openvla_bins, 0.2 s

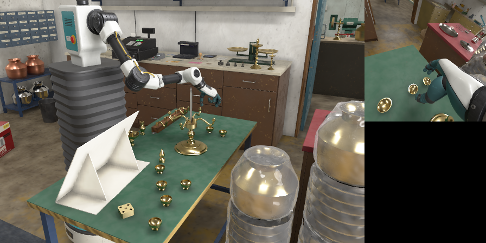R 154 -99 1772, -1 82 58, 100 -1 4, 68, tips 15 5 125, 24 88 125, 6 89 125, -10 40 66, -21 39 60. Base. Camera 740, -1 -93 -37

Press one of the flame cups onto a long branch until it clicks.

134 135 140 130 163 140 182 128 128 128 128 128 128 128 128 128 128 128 128 128 128 128 128 128 128
